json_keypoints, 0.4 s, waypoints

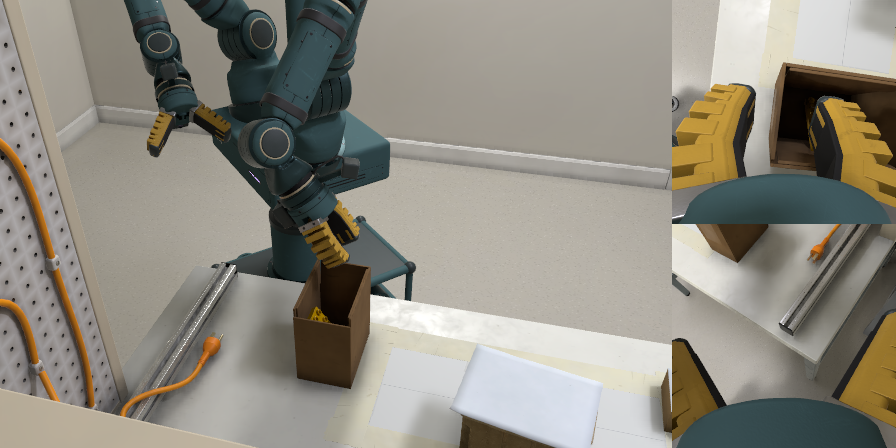R 360 272 233, 7 82 -57, 100 -8 0, 87. L 242 593 175, -40 41 -82, 71 70 0, 39. Camera 650 1311 787, -40 -72 -57, -87 49 -1
{"right": {"points": [351.8, 174.3, 301.8, 306.8, 276.7, 232.8, 413.6, 267.7, 233.0]}, "left": {"points": [290.2, 544.2, 273.4, 263.3, 613.6, 174.8, 221.5, 572.5, 174.7]}}

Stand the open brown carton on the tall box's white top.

{"right": {"points": [351.7, 174.6, 301.9, 306.6, 276.9, 232.8, 413.4, 268.0, 233.1]}, "left": {"points": [285.9, 549.0, 217.0, 256.7, 617.4, 118.5, 216.4, 576.9, 119.0]}}
